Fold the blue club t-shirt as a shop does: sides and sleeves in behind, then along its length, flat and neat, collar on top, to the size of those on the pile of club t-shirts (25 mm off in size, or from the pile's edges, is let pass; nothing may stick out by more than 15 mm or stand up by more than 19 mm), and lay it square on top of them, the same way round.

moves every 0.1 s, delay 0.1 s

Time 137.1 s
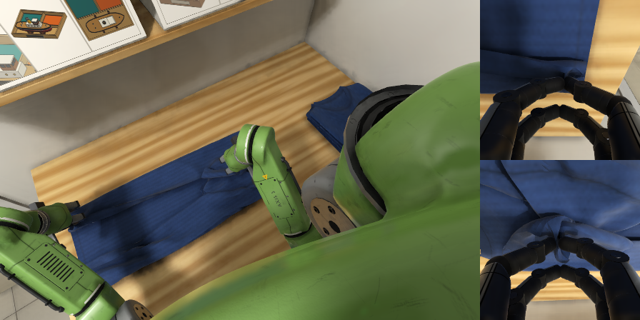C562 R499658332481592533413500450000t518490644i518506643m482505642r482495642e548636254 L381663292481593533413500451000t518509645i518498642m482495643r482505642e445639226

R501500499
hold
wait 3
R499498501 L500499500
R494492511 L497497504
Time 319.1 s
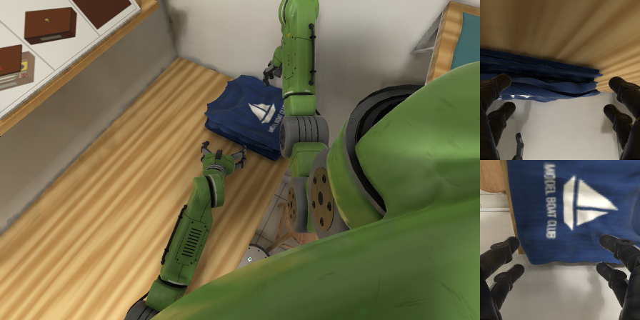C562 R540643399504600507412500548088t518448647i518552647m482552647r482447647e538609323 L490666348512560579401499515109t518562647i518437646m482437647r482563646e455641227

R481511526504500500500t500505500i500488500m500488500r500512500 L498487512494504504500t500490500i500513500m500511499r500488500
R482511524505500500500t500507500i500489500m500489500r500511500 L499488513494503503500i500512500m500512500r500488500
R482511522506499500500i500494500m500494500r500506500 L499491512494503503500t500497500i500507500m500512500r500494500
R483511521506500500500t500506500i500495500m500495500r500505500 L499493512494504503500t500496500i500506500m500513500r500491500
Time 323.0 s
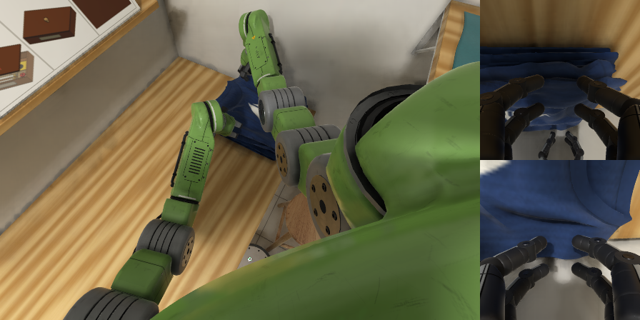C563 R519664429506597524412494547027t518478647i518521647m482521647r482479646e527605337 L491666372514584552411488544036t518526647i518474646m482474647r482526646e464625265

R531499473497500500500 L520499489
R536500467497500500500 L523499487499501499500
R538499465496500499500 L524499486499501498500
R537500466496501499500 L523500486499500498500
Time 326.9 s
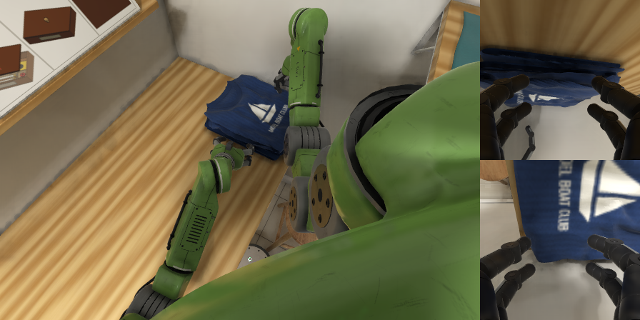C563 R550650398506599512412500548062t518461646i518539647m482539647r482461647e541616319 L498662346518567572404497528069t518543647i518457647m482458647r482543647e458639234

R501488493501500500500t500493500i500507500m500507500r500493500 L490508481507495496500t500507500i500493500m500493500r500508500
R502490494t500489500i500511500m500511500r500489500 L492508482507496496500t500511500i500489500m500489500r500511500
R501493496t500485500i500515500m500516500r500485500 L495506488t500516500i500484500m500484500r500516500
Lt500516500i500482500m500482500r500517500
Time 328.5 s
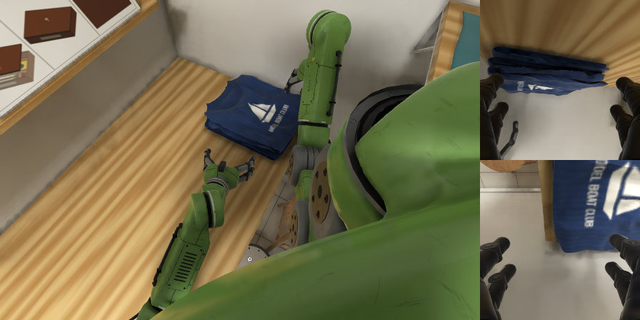C562 R561641386512597522412500547114t518435647i518565647m482565647r482435647e543618307 L494657333517560578402500521126t518571647i518428647m482428647r482572646e450640217

R517493481505501497500t500498500i500502500m500502500r500498500 L500485488499500501500t500502500i500498500m500498500r500502500
R516492481504500497500t500493500i500507500m500507500r500493500 L501485488499500501500
R516492481504500498500t500495500i500506500m500506500r500494500 L500487489t500501500
R510495488 L500491493
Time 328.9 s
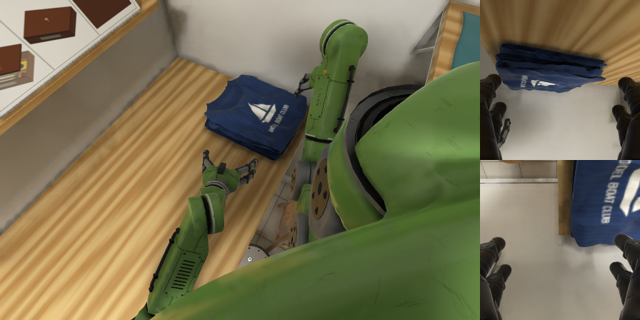C562 R568637378516594529412500548126t518429647i518571647m482571647r482429647e544621298 L495651328517561577402499521126t518574647i518426646m482426647r482574646e450639216

R503498496500500499500
hold
hold
hold
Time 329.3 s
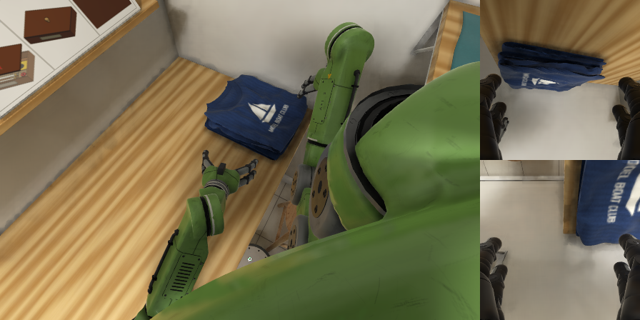C562 R570637376517594530412500548126t518426647i518574647m482574647r482426647e544622296 L495650327517561577402499521126t518574646i518426647m482426647r482574646e449639215

R499499498
hold
hold
hold
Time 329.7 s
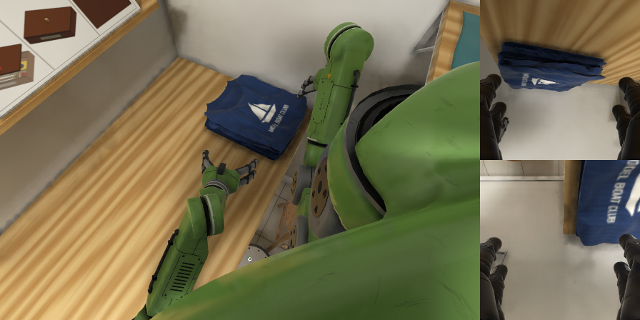C562 R570637376517594530412500548126t518426647i518574647m482574647r482426647e544622296 L495650327517561577402499521126t518574646i518426647m482426647r482574646e449639215

hold
hold
hold
hold
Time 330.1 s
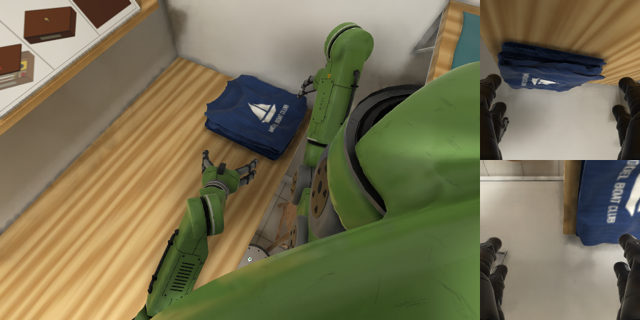C563 R570637376517594530412500548126t518426647i518574647m482574647r482426647e544622296 L495650327517561577402499521126t518574646i518426647m482426647r482574646e449639215

hold
hold
hold
hold
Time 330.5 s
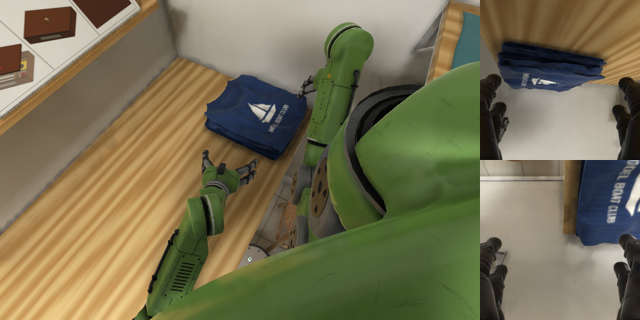C562 R570637376517594530412500548126t518426647i518574647m482574647r482426647e544622296 L495650327517561577402499521126t518574646i518426647m482426647r482574646e449639215

done
